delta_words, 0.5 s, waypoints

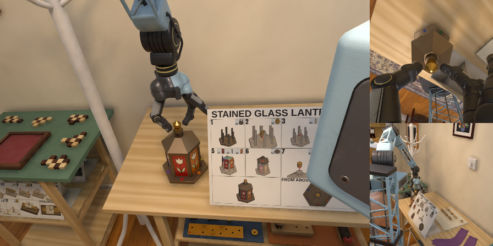R -85 464 628, 0 100 1, 91 0 40, 35, tips 0 -30 176, 30 112 167, 0 28 177, -30 110 169. Camera 680, -8 60 80, 99 13 0

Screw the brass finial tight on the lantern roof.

R left 1 up 1 away 1 ccw 37t500499500i500511491m500500501r500515489
